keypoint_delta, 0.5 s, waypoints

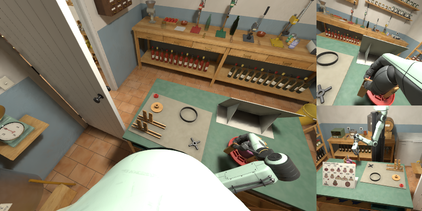R 434 677 232, -22 96 18, 64 0 77, 3, tips 19 45 148, 31 66 150, 7 68 150, -13 52 68. Base. Camera 895, 0 80 59, 100 0 0

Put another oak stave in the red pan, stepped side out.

R603517467507501505503501497t503525490i497487495m499489495r500500500 B500500500
